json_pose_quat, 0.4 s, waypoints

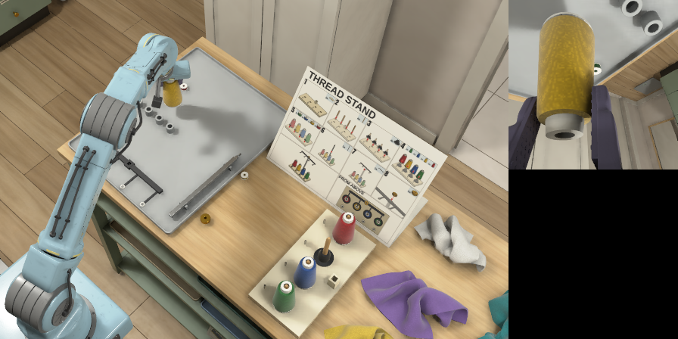R 682 273 141, 20 25 -95, -78 63 0, 43. Base. Camera -21 -639 1464, 42 34 -84, 66 -75 2
{"arm": {"position": [0.682, 0.273, 0.141], "rotation": [0.143, -0.424, 0.892, 0.070], "gripper": 0.043}, "base": [0.000, 0.000, 0.000]}

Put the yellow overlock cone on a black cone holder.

{"arm": {"position": [0.667, 0.131, 0.165], "rotation": [0.150, -0.300, 0.941, 0.047], "gripper": 0.033}}
